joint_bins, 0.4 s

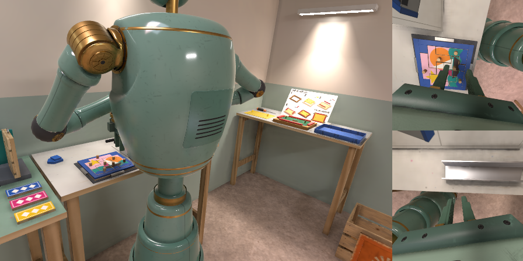R joints -23 68 -30 136 41 -73 67, 215 -296 71, 25 7 -97, 26 -97 0, 20. L joints 37 20 -70 114 87 -131 28, 299 48 107, 1 -1 -100, -99 12 -1, 40. Torso joints 450. Base. Camera -574 494 516, 65 -69 -32, -71 -70 8

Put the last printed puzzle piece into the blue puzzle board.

128 128 128 128 128 128 128 46 143 153 126 164 162 115 154 92 128 128 128 128
